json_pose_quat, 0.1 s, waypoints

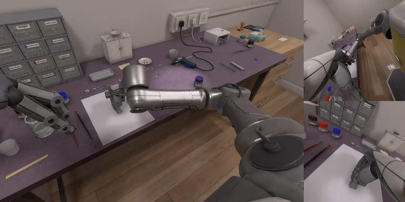R 599 -166 754, 0 17 -98, 100 0 0, 0, tips 18 42 122, 19 58 124, 7 47 75, -11 44 67. L 299 43 1043, 0 0 -100, -34 94 0, 104, tips 9 10 133, 25 -112 135, 6 -113 135, -11 -113 131. Camera 125 -45 1229, 62 -39 -68, -53 -85 0
{"right": {"position": [0.599, -0.166, 0.754], "rotation": [0.063, -0.705, -0.704, -0.061], "gripper": 0.000, "thumb": [0.018, 0.042, 0.122], "index": [0.019, 0.058, 0.124], "middle": [0.007, 0.047, 0.075], "ring": [-0.011, 0.044, 0.067]}, "left": {"position": [0.299, 0.043, 1.043], "rotation": [0.002, -0.172, 0.985, -0.001], "gripper": 0.104, "thumb": [0.009, 0.010, 0.133], "index": [0.025, -0.112, 0.135], "middle": [0.006, -0.113, 0.135], "ring": [-0.011, -0.113, 0.131]}}

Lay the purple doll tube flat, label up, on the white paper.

{"right": {"position": [0.600, -0.165, 0.753], "rotation": [0.062, -0.699, -0.709, -0.062], "thumb": [0.018, 0.039, 0.122], "index": [0.019, 0.062, 0.124], "middle": [0.007, 0.047, 0.076], "ring": [-0.011, 0.043, 0.068]}, "left": {"position": [0.299, 0.042, 1.043], "rotation": [-0.001, -0.175, 0.985, -0.001]}}
